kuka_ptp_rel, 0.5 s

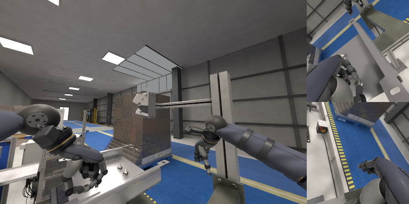R joints 113 36 -81 73 -101 88 -144, 647 -225 1396, 0 0 -100, 100 0 0, 96, tips 15 -12 123, 21 106 124, 4 106 125, -13 107 122, -28 104 102. L joints -25 127 61 104 131 -69 1, 441 185 1421, 0 0 -100, -69 72 0, 6, tips 18 -32 107, 18 -60 108, 6 -44 63, -10 -42 56, -22 -41 51. Torso joints 830. Camera 136 1 1626, 99 0 13, 0 -100 0

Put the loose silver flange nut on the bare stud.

R: PTP_REL {A1 0.00, A2 0.02, A3 0.00, A4 0.10, A5 -0.01, A6 0.01, A7 0.07}
L: PTP_REL {A1 3.58, A2 6.47, A3 -6.02, A4 -2.49, A5 -7.84, A6 2.23, A7 20.12}
L: GRIP(0.0)
